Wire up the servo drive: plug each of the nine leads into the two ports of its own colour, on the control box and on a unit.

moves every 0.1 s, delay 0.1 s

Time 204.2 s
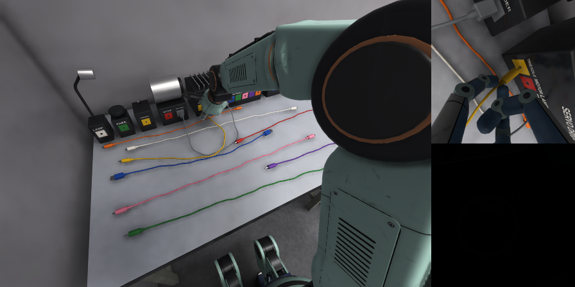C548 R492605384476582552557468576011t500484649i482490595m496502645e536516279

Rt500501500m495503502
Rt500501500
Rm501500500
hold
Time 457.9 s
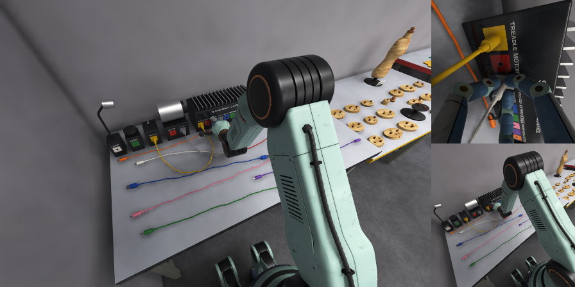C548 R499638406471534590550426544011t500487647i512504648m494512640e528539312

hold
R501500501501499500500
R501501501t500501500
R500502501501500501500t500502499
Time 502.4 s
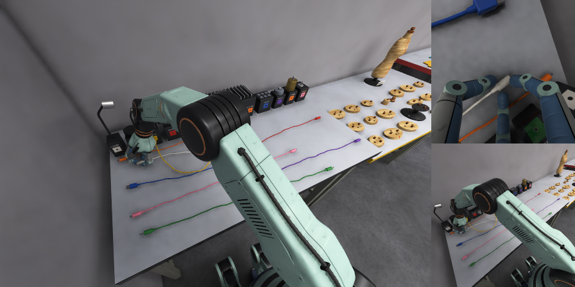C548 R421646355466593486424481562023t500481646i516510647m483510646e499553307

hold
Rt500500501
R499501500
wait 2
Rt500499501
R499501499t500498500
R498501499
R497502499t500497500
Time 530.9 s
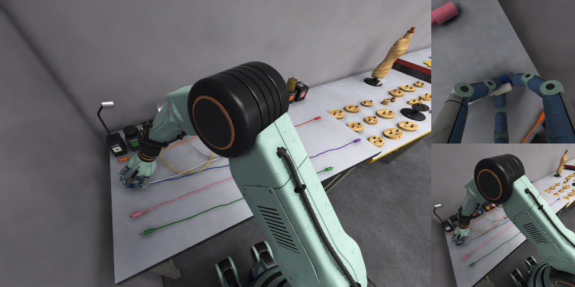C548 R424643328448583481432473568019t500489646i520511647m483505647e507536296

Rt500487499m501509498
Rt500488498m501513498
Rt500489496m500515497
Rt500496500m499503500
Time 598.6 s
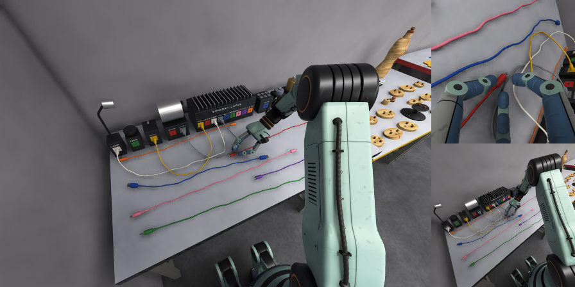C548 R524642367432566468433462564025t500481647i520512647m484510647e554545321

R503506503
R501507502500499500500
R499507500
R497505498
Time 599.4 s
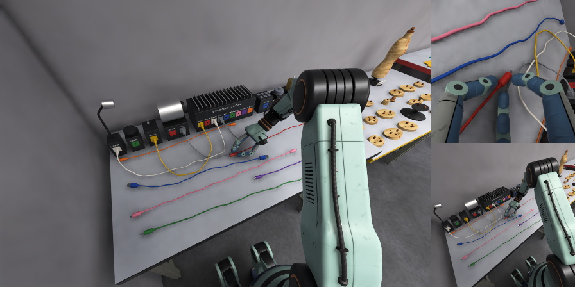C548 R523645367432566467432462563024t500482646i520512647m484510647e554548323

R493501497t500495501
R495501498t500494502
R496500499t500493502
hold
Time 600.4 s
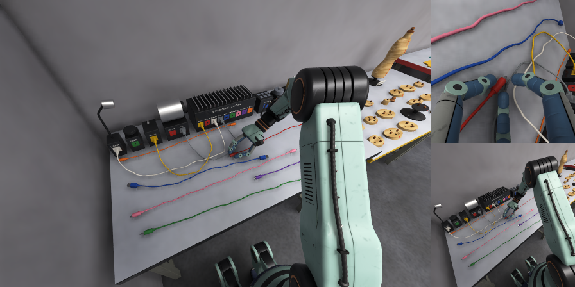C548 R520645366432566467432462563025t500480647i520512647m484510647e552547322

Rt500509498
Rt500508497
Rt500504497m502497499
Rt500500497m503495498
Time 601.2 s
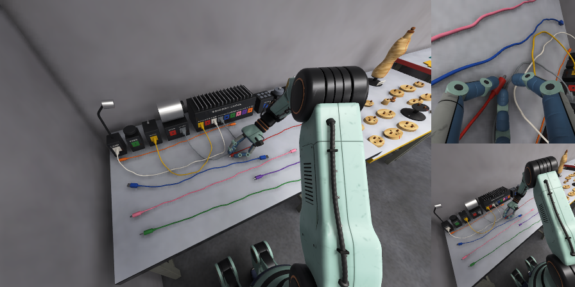C548 R520645366432566467432462563019t500483645i520512647m489505646e552547322

hold
Rt500507502m495508504
Rm492512505
Rm489514506
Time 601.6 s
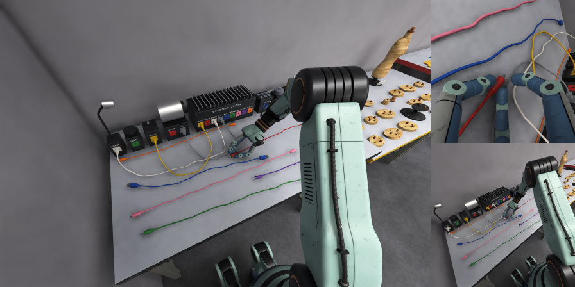C548 R520645366432566467432462563019t500481647i520512647m491504645e552547322

Rm495505502
Rt500501500m501496499
Rm503493497
Rm504493498
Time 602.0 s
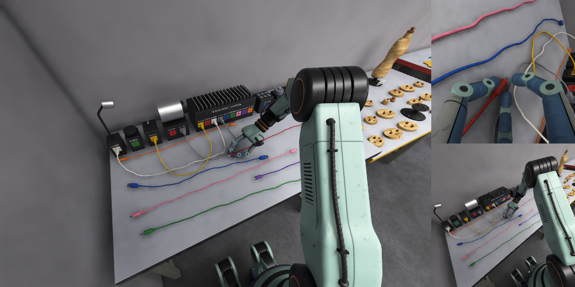C548 R520645366432566467432462563022t500487647i520512647m484514649e552547322

hold
Rm503496499
Rm504495497
Rm505493496
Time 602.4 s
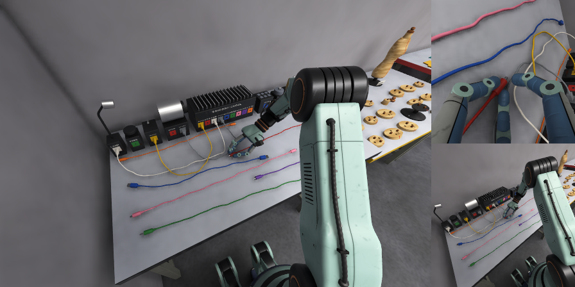C548 R520645366432566467432462563019t500486648i520512647m487508648e552547322

Rm505493496
Rm504493496
hold
hold
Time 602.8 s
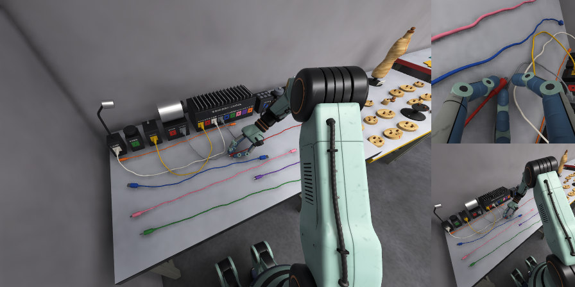C548 R520645366432566467432462563018t500485648i520512647m489506646e552547322

hold
hold
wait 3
R501500500
R501499500
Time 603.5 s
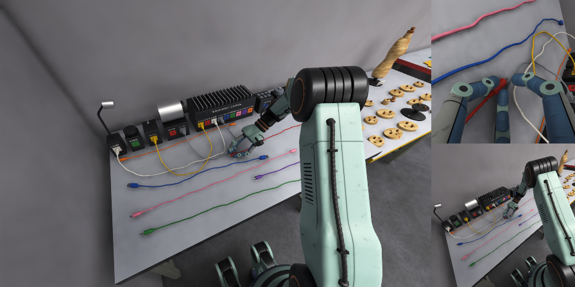C548 R520645366432566467432462563018t500485648i520512647m489506646e552547322

R500496500
R500495500500501500500
R501495501500506500500
R502496501500510500500
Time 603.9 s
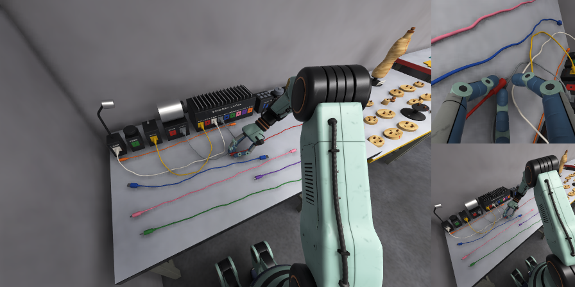C548 R520644366432566468434462564018t500484648i520512647m489505645e552546321

R502497502500512500500
R503497504500513500500
R503498505500513500500
R503498506500512500500
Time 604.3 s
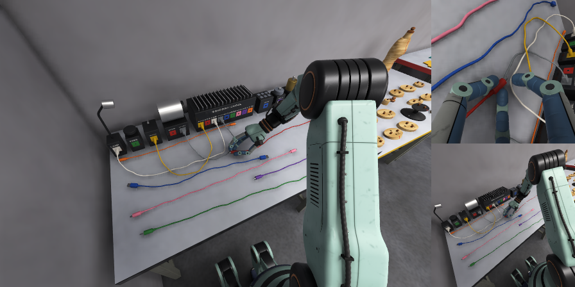C548 R521642368427566481447462576018t500484649i520511647m489505645e553542318

R502499506500512500500
R502499506500513500500
R501499506500513499500
R500500507500512499500
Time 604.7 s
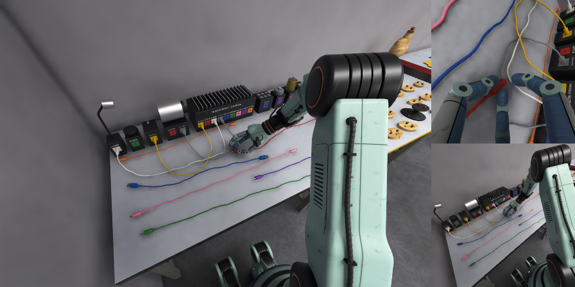C548 R522642371425566495462462585018t500484649i520511647m489505645e554539315

R500500507500512500500
R500500507500512500500
R500501507500512499500
R500502506500512499500
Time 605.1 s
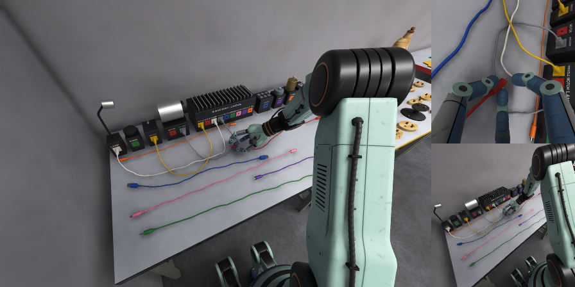C548 R522642374426566509478463590018t500484649i520512647m489505645e554536313

R501502504500510499500
R501502501500508499500
R500502500
R499501500
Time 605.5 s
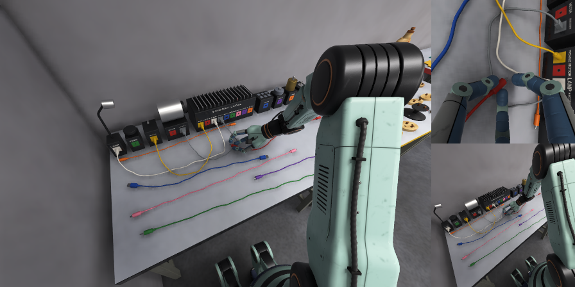C548 R522643376429567519490463593018t500484649i520511647m489505645e553534310

hold
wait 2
R499500501
hold
R499500501
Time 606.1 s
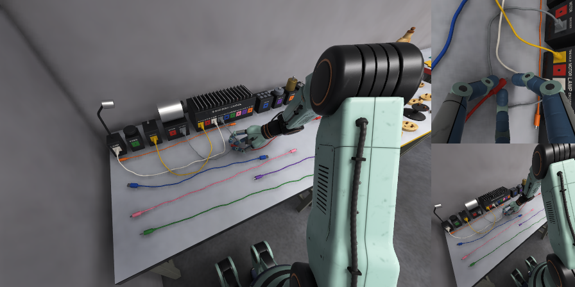C548 R522643376429567519490463592018t500484649i520512647m489505645e553534311

R499501501
R499501500
hold
hold
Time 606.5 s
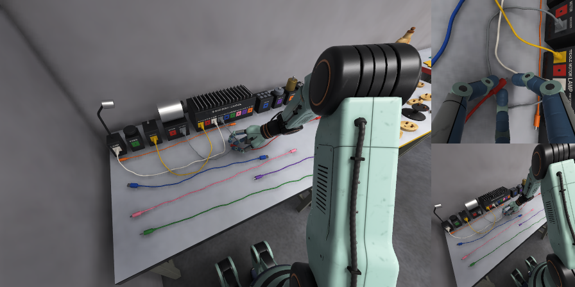C548 R521644377429567519490463593018t500484649i520512647m489505645e553534311

Rt500493500i498499500m494503500
Rt500488499m491505499
Rt500487498m491505499
Rt500498499m496503501
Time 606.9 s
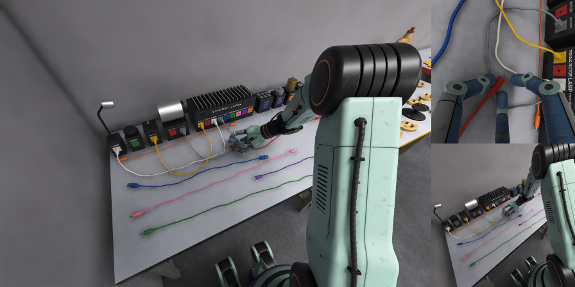C548 R521644376429567519490463592027t500476648i519511647m484507644e553534311

Rt500506500m501501502
Rt500509500m504500502
Rt500507499m504499501
hold
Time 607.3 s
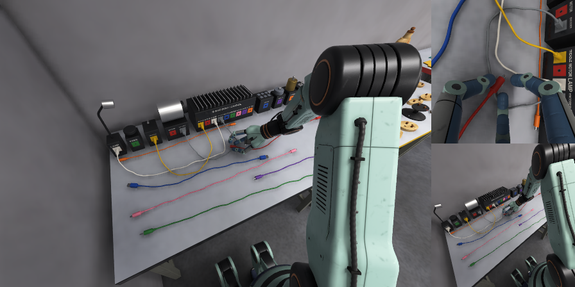C548 R521644376429567519490463592025t500480647i518510647m483509646e553534311

hold
Rt500501500
R501500499500500501500
R503501499
R505501499501499502500
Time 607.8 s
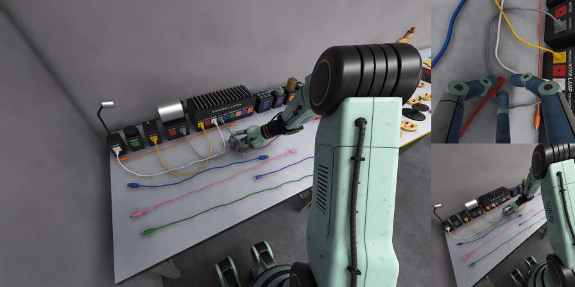C548 R521644376428567519490463592022t500482647i518510647m485509646e553534311

R505501498501498503500
R506501497501499503500
R507501498501499503500
R507501499501498503500
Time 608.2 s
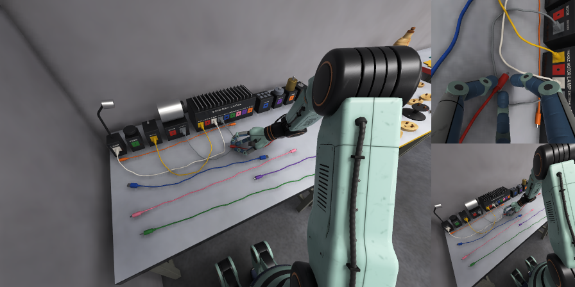C548 R524644375425564519490461592022t500483647i518510647m485509646e555536312

R505502499501498503500
R503503499
R502502500500499502500
R501500500
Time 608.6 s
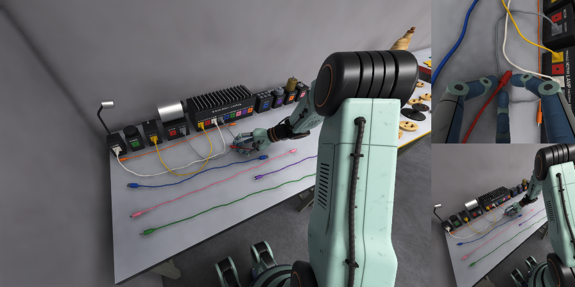C548 R526645375423561518490460591022t500483647i518510647m485509646e557537314

R501500500
hold
hold
Rt500504500i497498500m503498500
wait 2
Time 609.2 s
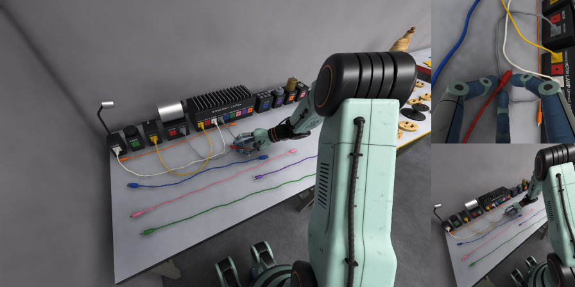C548 R526645375422560517489460591020t500483647i518510647m485508646e558538314

hold
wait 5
R500501501
R500501502
R500502502
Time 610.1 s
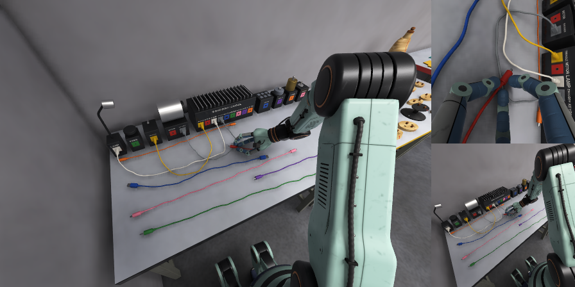C548 R526645375422560517489460591014t500486647i515509647m488507646e558538314

R500503501
hold
hold
hold
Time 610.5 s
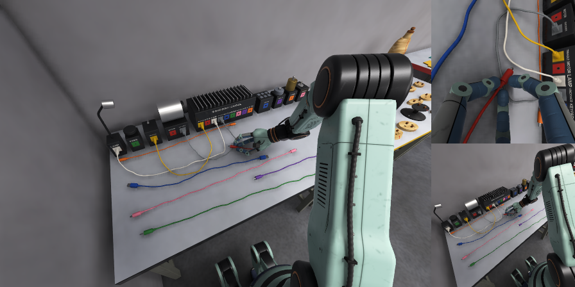C548 R526646376422560517489460591014t500486647i515509647m488507646e558539315

Rt500506500i492495500m505497500
hold
hold
Rt500504499m504497499
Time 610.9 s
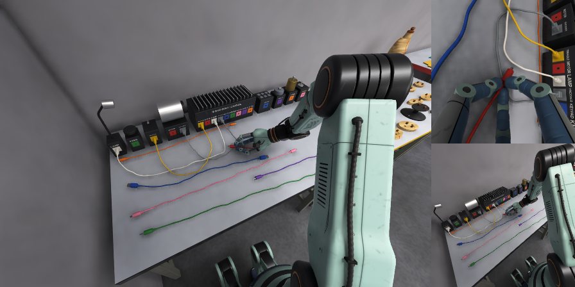C548 R526646376422560517489460591006t500490647i510505647m490506647e558539315

Rt500505498i496498499m507496498
Rt500507497i495498498m509494497
Rt500508496i494498497m511493496
Rt500509495i493497496m512492494
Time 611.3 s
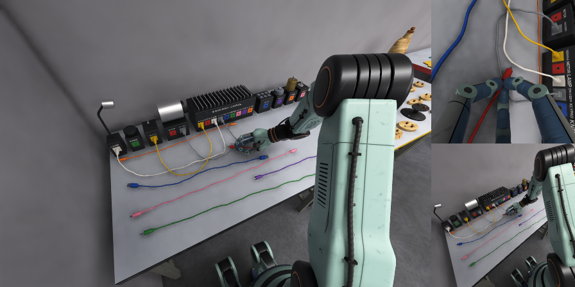C548 R526646376422560517489460591003t500491647i508505647m492505648e558539315

Ri492497496m512491493
hold
Rt500501499i503501501m500499497
Ri505501502m499500497
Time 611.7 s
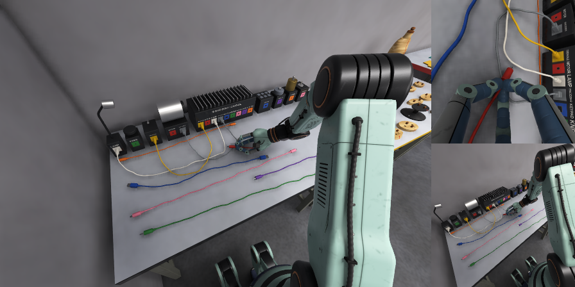C548 R526646376422560517489460591000t500491647i505503646m493505648e558539315

R500500500t500503499i507502503m498500498
R500499500t500504499i506502503m500497497
R499498500t500504498m502497499
R500495500t500504498i502501501
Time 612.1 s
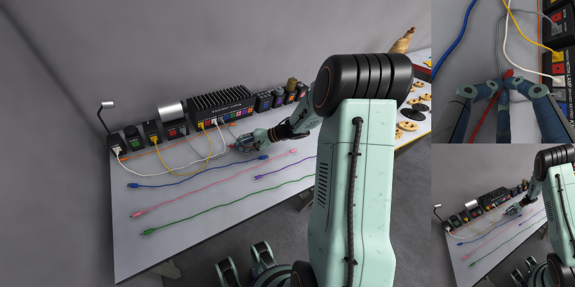C548 R526645376422560517489460591005t500492647i511505648m491507646e558539315

R500492500501500501500i497499499m505494501
R500490500501500503500t500503498i496498498m507492500
R499489500501500505500m507491499
R498490501501500505500i497499499m508491497
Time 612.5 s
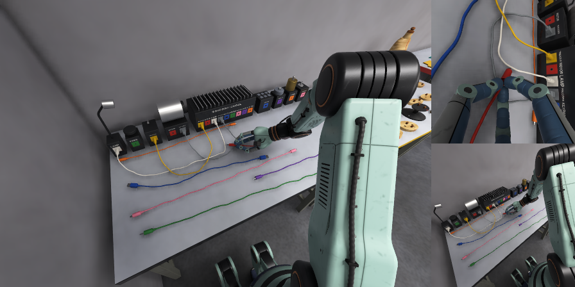C548 R526642376420557518491459591003t500490647i509504648m492503648e558538314

R497493501501500504500t500507496m508494494
R498496501t500510494m505499495
R499498500500500502500
R499498500
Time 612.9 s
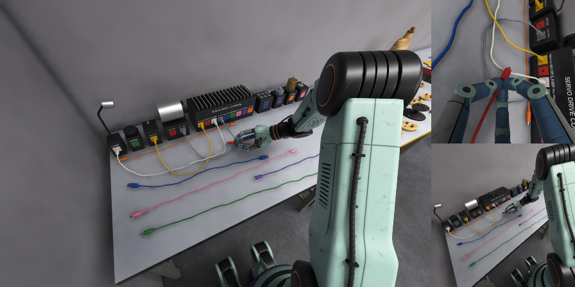C548 R525639376417553519493458590001t500491646i507504647m493503647e558537314

hold
hold
hold
hold
R498499498
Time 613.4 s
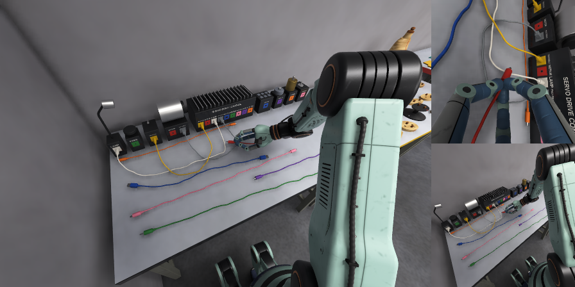C548 R525639376417553518493458590001t500492646i507504647m492505647e558538314

R494498496501499500500
R488495494
R483492492501499500500
R478491488501498501500
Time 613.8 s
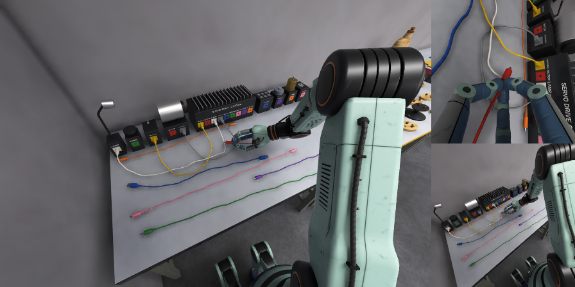C548 R521637374417552518492457590001t500492646i507504647m492505647e557536312

R473490485502498501500
R470492486502498501500
R468493487502500501500
R468496487502506501500
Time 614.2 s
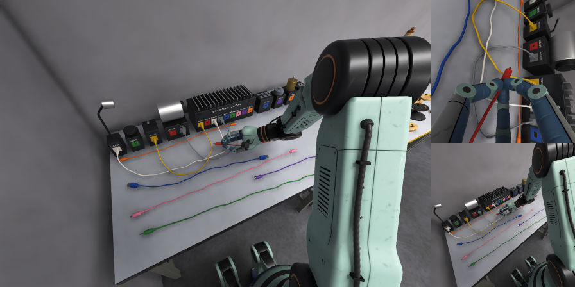C548 R509633368416551518491454588001t500492646i507504647m493505647e551532308

R469498487503511501500
R468497487503514501500
R466497489503515501500
R467499491503515501500
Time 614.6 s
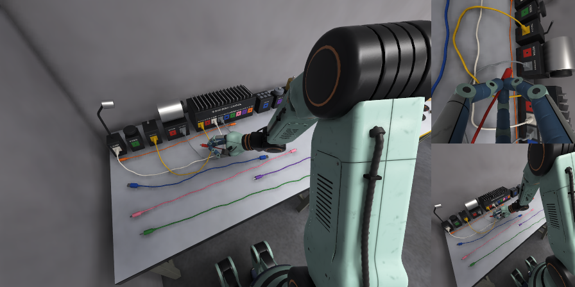C548 R494632363420549534507450587001t500492646i507504647m493505647e544526300

R468499493503515501500
R470500494503515501500
R474500496503515501500
R476501498502515500500
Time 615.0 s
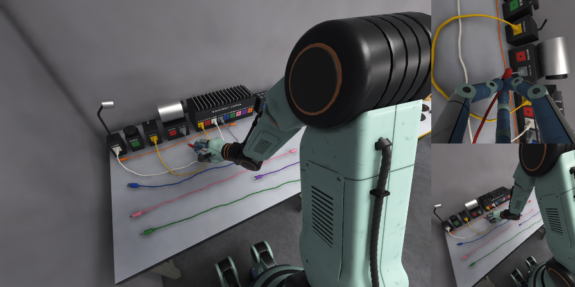C548 R481632361429546553526447581001t500492646i507504647m493505647e536523294

R478501499502515500500
R480502500502515500500
R481503503502516500500
R482503505503516500500
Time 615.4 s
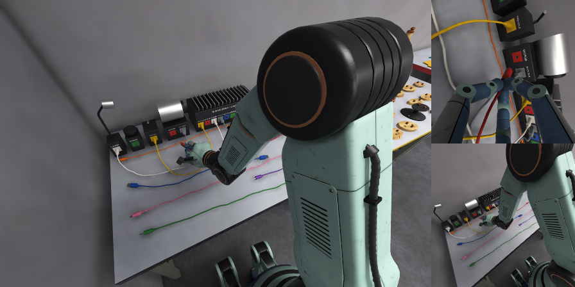C548 R472632361443544569543445571001t500492646i507504647m493505647e528524292

R481504506503516499500
R481505508502515499500
R481507511502515500500
R482509516502514500500
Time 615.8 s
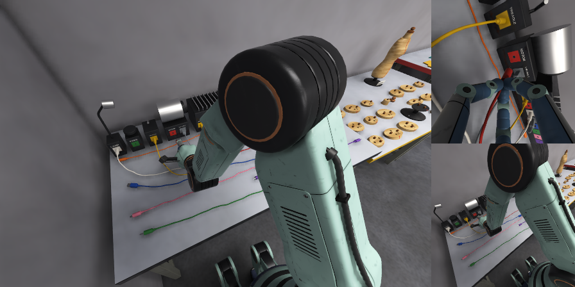C548 R464634364461542582557442557001t500492646i507504647m493505647e517528292

R482511521502512500500
R486508522502508500500
R490505519502505500500
R494503513
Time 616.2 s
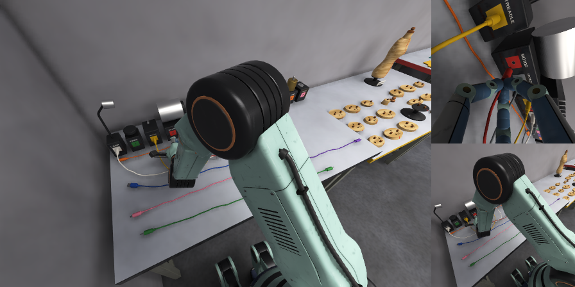C548 R457638373474540588565440546001t500492646i507504647m493505647e507535295

R496501508
hold
hold
hold
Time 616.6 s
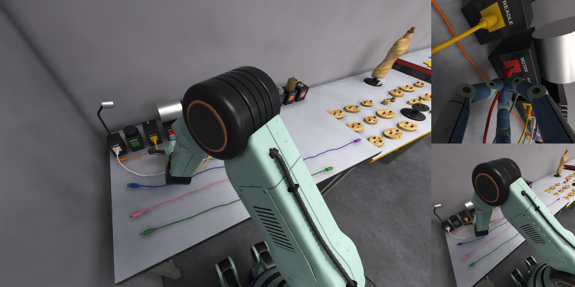C548 R456639376475539589566440545001t500492646i507504647m493505647e505538297

hold
R500500502
R501500504
R501499504
R500499503
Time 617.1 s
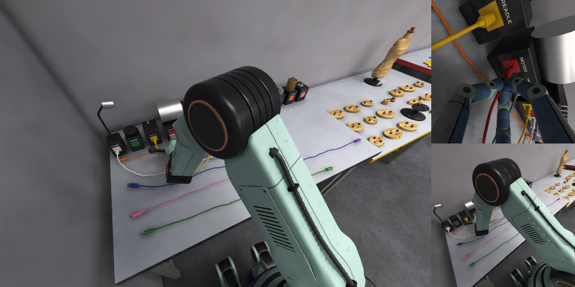C548 R456639377475539589566440545001t500492646i507504647m493505647e506538297

R500500503
R499500503t500500501i500500499m501499500
R499500503t500500502
Rt500501502i500499498m501498499
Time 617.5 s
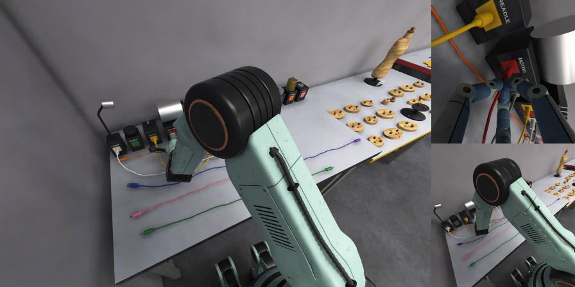C548 R456638378475539589566440545002t500491646i507504647m492505647e506538298

Rm503496498
Rt500503500i499500500m505495497
Rt500503498i500500501m507494496
Rt500504497
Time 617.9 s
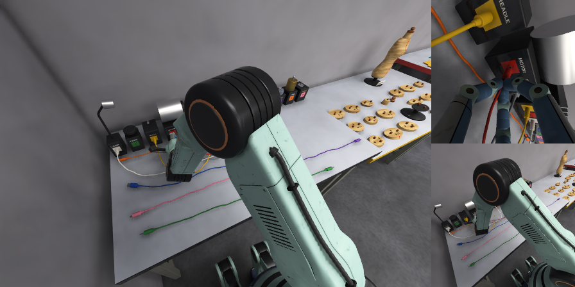C548 R456639378475539589566440545002t500492648i507504646m491505647e506538298

R499500501501499500500t500504495m508493495
R499499502502498501500t500505494m509493494
R500500502502497501500t500506493m510494494
R500501502502496501500t500508493m511496494
